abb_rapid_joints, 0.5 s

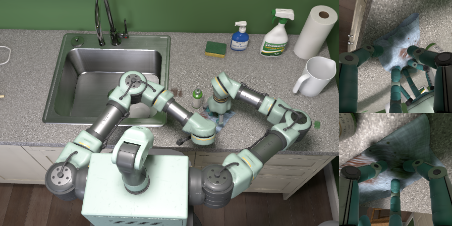R joints 74 53 -81 115 -136 110 -46, 441 -265 927, 0 0 -100, -32 -95 0, 31, tips 0 -24 146, 20 12 146, -21 12 146. L joints 92 -22 -101 103 -151 114 146, 344 -196 967, 44 -2 -90, 50 84 22, 46, tips 0 31 147, 27 -15 147, -27 -15 146. Torso joints 407. Camera -235 -117 2169, 48 4 -88, 4 -100 -2
T_ROB_R: MoveAbsJ [74.2,53.0,-81.2,114.7,-136.3,110.2,-46.2], vmax, fine, tool0;
T_ROB_R: g_MoveTo 31.5;
T_ROB_R: Set_thumb [0.0,-23.8,146.1];
T_ROB_R: Set_index [20.3,11.7,146.2];
T_ROB_R: Set_middle [-20.8,11.9,145.7];
T_ROB_L: MoveAbsJ [91.6,-21.8,-100.5,103.2,-150.6,113.7,146.0], vmax, fine, tool0;
T_ROB_L: g_MoveTo 46.2;
T_ROB_L: Set_thumb [0.0,30.9,146.6];
T_ROB_L: Set_index [26.9,-15.4,146.7];
T_ROB_L: Set_middle [-27.5,-15.3,146.3];
Set_torso [407.3];

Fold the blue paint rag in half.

T_ROB_R: MoveAbsJ [75.5,57.1,-75.7,110.8,-127.3,111.0,-46.8], vmax, fine, tool0;
T_ROB_R: g_MoveTo 41.9;
T_ROB_R: Set_thumb [0.0,-28.9,146.1];
T_ROB_R: Set_index [25.0,14.7,146.3];
T_ROB_R: Set_middle [-24.9,14.0,146.7];
T_ROB_L: MoveAbsJ [91.7,-21.7,-100.5,102.4,-150.4,113.3,145.4], vmax, fine, tool0;
T_ROB_L: Set_thumb [0.0,31.2,147.1];
T_ROB_L: Set_index [27.2,-15.5,146.8];
T_ROB_L: Set_middle [-27.9,-15.8,146.6];
